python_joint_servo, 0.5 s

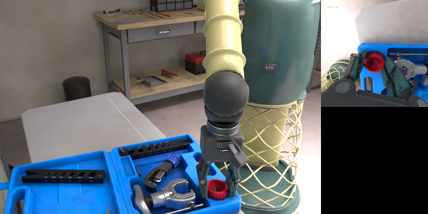R joints 128 -3 9 72 -7 -59 -7, 903 -112 57, -5 -1 -100, 33 -94 0, 51. Torso joints 505. Camera 1447 -67 518, -85 -28 -44, -30 95 -2
arm.servo_j([2.233, -0.047, 0.165, 1.255, -0.124, -1.033, -0.129])
arm.gripper.move(0.051)
torso.move(0.505)

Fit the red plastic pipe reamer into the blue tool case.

arm.servo_j([2.236, -0.053, 0.163, 1.247, -0.126, -1.051, -0.126])
arm.gripper.move(0.110)
